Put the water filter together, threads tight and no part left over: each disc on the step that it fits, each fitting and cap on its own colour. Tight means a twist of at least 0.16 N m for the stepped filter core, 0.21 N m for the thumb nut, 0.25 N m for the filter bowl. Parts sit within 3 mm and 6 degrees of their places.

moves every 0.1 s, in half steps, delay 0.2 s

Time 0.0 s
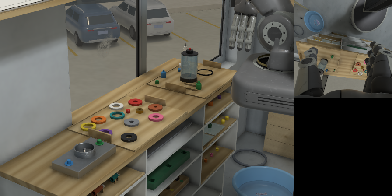C524 R595633703501600500461500408152t500408676i530590678m500590678r470590678e553518628

hold
R498500504500496500500
R495502511500490500500
R488502521500484500500
R484500534500478500500
R480502540500472500500
R480502540500468500500
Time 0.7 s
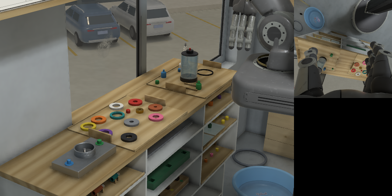C524 R594633706501600500470500405152t500408676i530590678m500590678r470590678e554518629

R480502540500468500500
R479502543502466500500
R479504547502466502500
R479502547500468502500
R477502545500468500500
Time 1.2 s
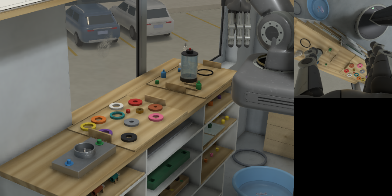C524 R588634718501600500501500400152t500408676i530590678m500590678r470590678e555522636

R477504543502466500500
R475504543502466500500
R475502545500468500500
R475502545500468502500
R477504545502466502500
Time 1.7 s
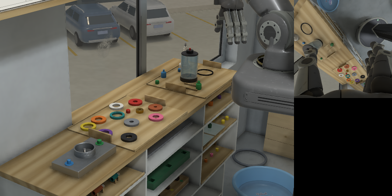C524 R581635731501600500533499406152t500408676i530590678m500590678r470590678e556527644

R477502545502466502500
R475500545500468500500
R477500547502468500500
R477502547502466502500
R479500547502466502500
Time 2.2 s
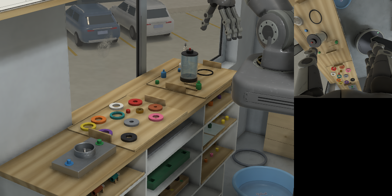C524 R574636745501600500564499423152t500408676i530590678m500590678r470590678e559535654

R479500547500468500500
R477500543500470500500
R478500539502472502500
R485500532502476502500
R491502523500482500500
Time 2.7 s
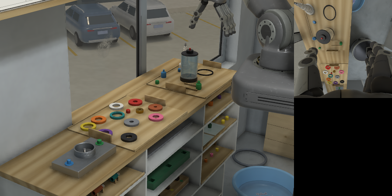C524 R568636757501600500583499445152t500408676i530590678m500590678r470590678e562543661

R494502515500490500500
R496500504
hold
hold
hold
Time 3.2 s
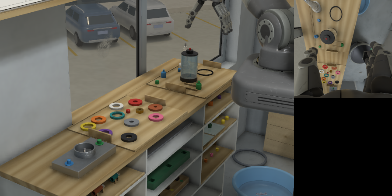C524 R566636761501600500589499455152t500408676i530590678m500590678r470590678e564548665

R498500500
R496500498
B500500498
hold
R498500500 B500500497
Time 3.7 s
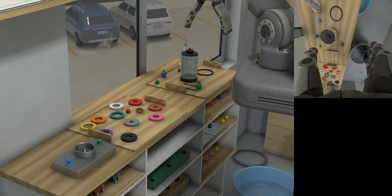C524 R566636761501600500589499454152t500408676i530590678m500590678r470590678e564548665

R496500498 B500500496
R494500499500498500500 B500500495
R492498499 B500500494
R488500497500498500500 B500500494
R487500495 B500500493
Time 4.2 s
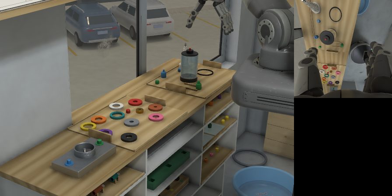C524 R567636762501600500589500454152t500408676i530590678m500590678r470590678e564548665

R483500496500498500500 B500500493
R483498496500496500500 B500500492
R481500496 B500500491
R481500496500498500500 B500500491
R479500494500496500500 B500500490
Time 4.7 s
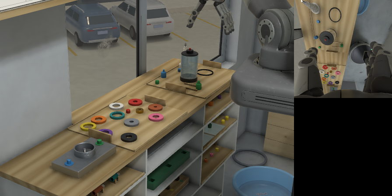C524 R569636762501600500588499453152t500408676i530590678m500590678r470590678e565547665

R477500493500496500500 B500500489
R477500493500496500500 B500500489
R473500495500496500500 B500500488
R471500493500496500500 B500500487
R471500493500496500500 B500500487
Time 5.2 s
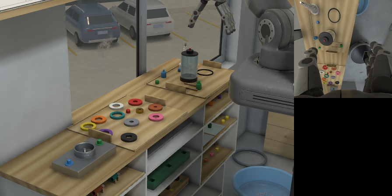C524 R570636762501600500588500453152t500408676i530590678m500590678r470590678e566547666

R469498493500494500500 B500500487
R467498492500494500500 B500500485
R465500492500494500500 B500500485
R465500492 B500500484
R463500490500494500500 B500500484
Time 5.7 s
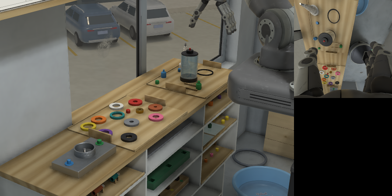C524 R571636762501600500588499453152t500408676i530590678m500590678r470590678e566546666

R463500490500494500500 B500500483
R461500490500494500500 B500500483
R459498491500494502500 B500500482
R457498491500492502500 B500500482
R457500491500492500500 B500500481
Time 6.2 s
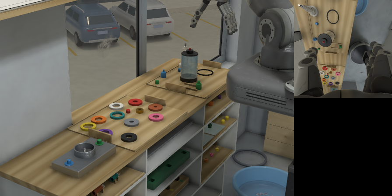C524 R572636762501600500588500452152t500408676i530590678m500590678r470590678e567545667

R453502489500494500500 B500500481
R453500489500494500500 B500500481
R453498489500492500500 B500500480
R453500489500492500500 B500500479
R450500487500492500500 B500500479
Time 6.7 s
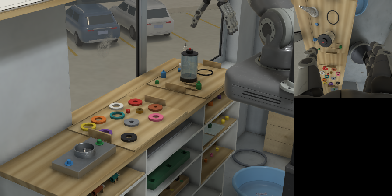C524 R572636763500600501587500451152t500408676i530590678m500590678r470590678e568544667

R450500487500492500500 B500500479
R446500488500492500500 B500500478
R447500490500492500500 B500500478
R447500490500492500500 B500500478
R446498488500492500500 B500500477
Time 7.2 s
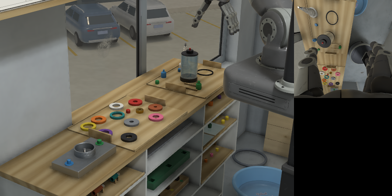C524 R574636763501600501587500451152t500408676i530590678m500590678r470590678e569543667

R444498486500490500500 B500500477
R444500486500490500500 B500500477
R442500486498492500500 B500500477
R442500488498492500500 B500500476
R442500488500490500500 B500500476
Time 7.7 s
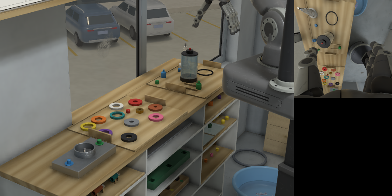C524 R574636763501600501587500451152t500408676i530590678m500590678r470590678e570542667

R442500486500490500500 B500500476
R440500487500492500500 B500500476
R438500487500490500500 B500500475
R440500489500490500500 B500500475
R440500489500490502500 B500500475
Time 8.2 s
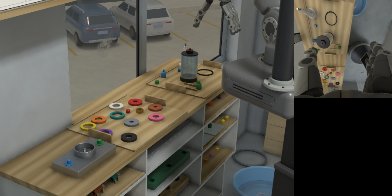C524 R575636763501600500587499450152t500408676i530590678m500590678r470590678e572542668

R438500487500490502500 B500500475
R438500485500490500500e481494488 B500500476
R436500485500490500500 B500500476
R438498487500492500500 B500500475
R438500487500492500500 B500500475
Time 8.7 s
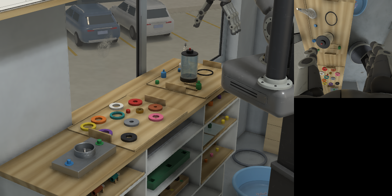C524 R575636763500600501587500450152t500408676i530590678m500590678r470590678e574540668

R438500489500490500500 B500500475
R438500487500490500500 B500500475
R438500487500490500500 B500500475
R438500487500490500500 B500500476
R438500487500490500500 B500500476
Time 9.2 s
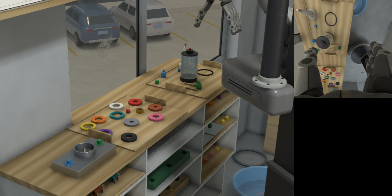C524 R576636763501600501586500450152t500408676i530590678m500590678r470590678e575540669

R438500487500490500500 B500500475
R440498489500490500500 B500500475
R440498489500490500500 B500500476
R438500487500490500500 B500500477
R438500487500490502500 B500500477
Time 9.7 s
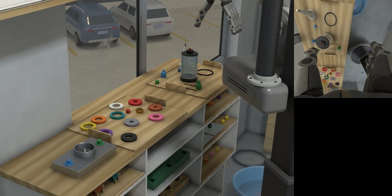C524 R576636764501600501587500450152t500408676i530590678m500590678r470590678e577539669

R440500489500492502500 B500500476
R442500488498492500500 B500500477
R442500488498492500500 B500500477
R440500489500490500500 B500500477
R442500486500490500500 B500500478
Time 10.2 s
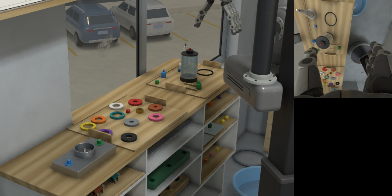C524 R576636763500600500586500450152t500408676i530590678m500590678r470590678e578539669

R444500486500492500500 B500500478
R444498488500492500500 B500500478
R447498490500490500500 B500500479
R445500490500490500500 B500500480
R447500490500492500500 B500500480
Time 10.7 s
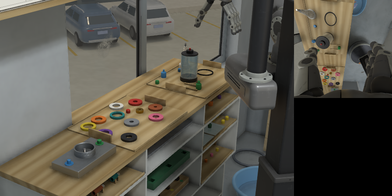C524 R576636763501600500587500450152t500408676i530590678m500590678r470590678e580539669

R449500490500492500500 B500500480
R453500489500492500500 B500500480
R451500489500492500500 B500500480
R451500489500494500500 B500500481
R451500489500494502500 B500500482
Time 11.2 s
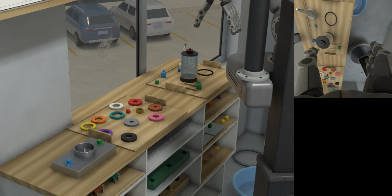C524 R576636763501600500587499450152t500408676i530590678m500590678r470590678e581539669

R453500489500492502500 B500500483
R455498491500492500500 B500500483
R455500491500492500500 B500500483
R457500491500494500500 B500500484
R459500491500494500500 B500500485
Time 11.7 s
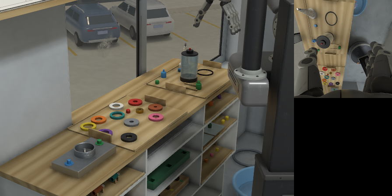C524 R575636763500600500587500450152t500408676i530590678m500590678r470590678e582538669

R461498492500494500500 B500500485
R463500492500494500500 B500500486
R465500492500494500500 B500500487
R463500492500494500500 B500500487
R465500494500494500500 B500500487
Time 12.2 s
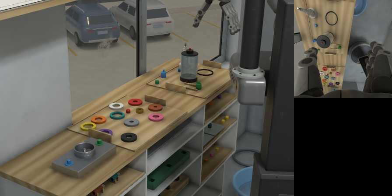C524 R574636763501600500587500451152t500408676i530590678m500590678r470590678e582538669

R469500493500496500500 B500500488
R469500493500496500500 B500500489
R469500493500494500500 B500500490
R473500493 B500500490
R475500493500496500500 B500500491
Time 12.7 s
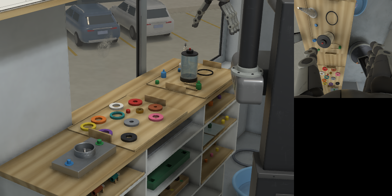C524 R574636763501600501587500451152t500408676i530590678m500590678r470590678e582539669

R475500495500496502500 B500500492
R475498495500496502500 B500500492
R479498496500496500500 B500500492
R483500496 B500500494
R483502496500498500500 B500500495
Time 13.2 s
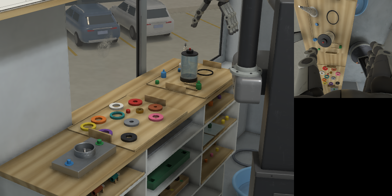C524 R573636763500600501587500451152t500408676i530590678m500590678r470590678e583538669

R483500496500496500500 B500500495
R486500498 B500500495
R488500497 B500500496
R490500497500498500500
R492498497 B500500498
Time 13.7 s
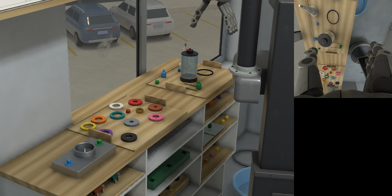C524 R572636763500600501588500452152t500408676i530590678m500590678r470590678e583539669

R492498499
R490500497500498500500
R469500491500494500500
R467500490 B501500500
R483500490 B503500500
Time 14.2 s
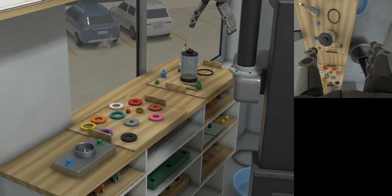C524 R568636762500600501589500454152t500408676i530590678m500590678r470590678e581539668

R499500494 B504500500
R501500494 B504500500
R499500488 B505500500
R496498484 B507500501
R496500484 B508500501
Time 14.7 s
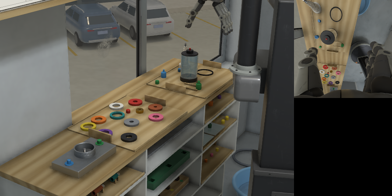C524 R566636761500600501589500454152t500408676i530590678m500590678r470590678e581537668

R498500486 B508500500
R500500482 B509500500
R498498478 B510500500
R498500478 B511500500
R497500476e505482487 B512500500
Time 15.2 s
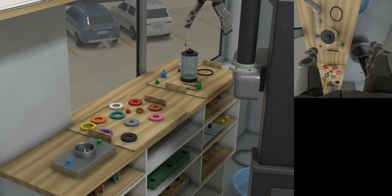C524 R566636761500600501589500454152t500408676i530590678m500590678r470590678e581534669

R495500476 B513500500
R495498474 B513500500
R495500472 B514500500
R497500470 B514500500
R497500470 B515500500
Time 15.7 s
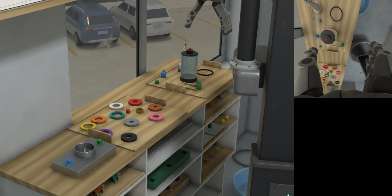C524 R566636761500600501589500454152t500408676i530590678m500590678r470590678e582529672

R495498470 B516500500
R495500470 B516500500
R496500468 B516500500
R496498466 B516500500
R494500466 B516500500
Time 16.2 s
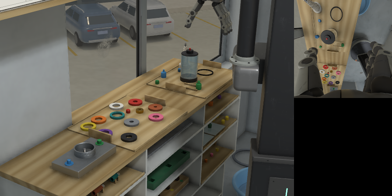C524 R566636761500600501589500454152t500408676i530590678m500590678r470590678e583522675

R494502466 B517500500
R494500468 B517500500
R494498468 B517500500
R496498466 B516500500
R496500466 B516500500
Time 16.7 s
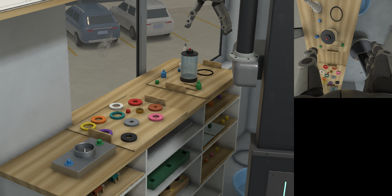C524 R566636761500600501589500454152t500408676i530590678m500590678r470590678e585519677

R494500466 B516500500
R495500470 B516500500
R497500470 B516500500
R497498470 B516500500
R497500470 B515500500
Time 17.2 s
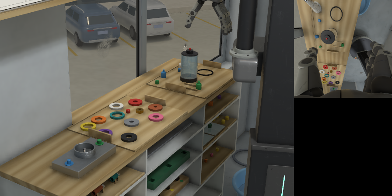C524 R566636761500600501589500454152t500408676i530590678m500590678r470590678e587515680

R495500472 B514500500
R495500472 B514500500
R497500474 B513500501
R497500476 B512500501
R495498476 B511500500
